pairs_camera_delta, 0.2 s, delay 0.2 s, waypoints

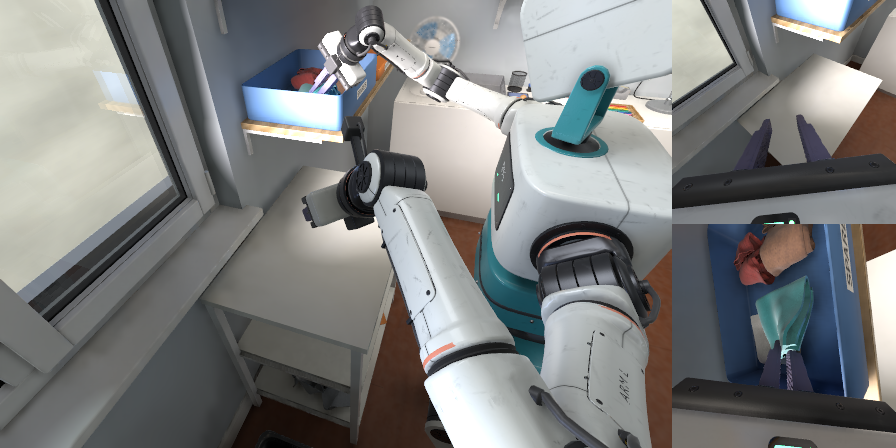R -56 -373 944, -51 24 83, 56 82 10, 10. L -26 -27 610, -34 8 94, 88 -34 34, 44. Base. Camera 1545, -2 -75 -66

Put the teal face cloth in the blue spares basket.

R: position x=-1 y=+6 z=+3 rotation rx=-0.5 ry=+0.5 rz=-0.1 grip=-4 | L: position x=+0 y=+0 z=+0 rotation rx=+0.0 ry=-0.4 rz=-0.3 | base forward=+0 left=+0 turn_left=+0.0
